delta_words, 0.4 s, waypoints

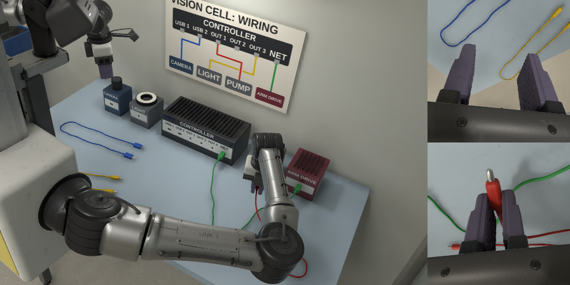R 203 870 829, 1 100 6, 98 1 -21, 11. L -281 661 1090, 6 100 2, 28 0 -96, 46. Base. Camera 968, 5 65 76, 100 -8 0

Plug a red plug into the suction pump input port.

R right 28 away 22 cw 8 close 11 L up 1 B500500500
